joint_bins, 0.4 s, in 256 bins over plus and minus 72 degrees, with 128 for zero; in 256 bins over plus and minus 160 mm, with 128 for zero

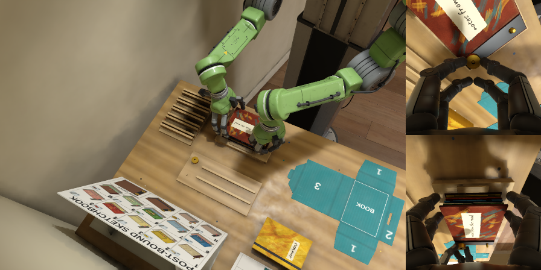R joints -7 -34 51 77 154 117 -44, 363 -104 50, -5 23 -97, -98 -22 0, 107, tips 18 -62 147, 18 61 146, -18 63 146, -18 -63 146. L joints -25 -17 30 92 131 132 128, 377 57 71, 0 0 -100, -87 49 0, 19, tips 19 17 146, 18 -18 146, -18 -8 143, -18 8 143. Torso joints 839. Base. Camera 779 252 1014, -28 -36 -89, -66 75 -9

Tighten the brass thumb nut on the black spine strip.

128 128 128 128 128 128 128 216 128 128 128 128 128 128 128 127 128 128 129 128 127 128 133 122 129 126 83 11 128 130 128 128 124 130 128 125 129 128 131 129 128 128 128 128
